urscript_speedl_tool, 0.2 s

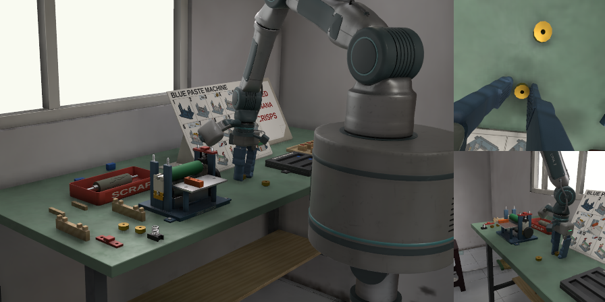R 53 521 1741, -6 99 -8, -63 -10 -77, 31. Camera 533, 1 24 97, 100 -2 0

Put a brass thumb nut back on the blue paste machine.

speedl(in_tool([0.000, 0.000, 0.000, 0.00, 0.00, 0.00]), a=5)
rq_move(203)
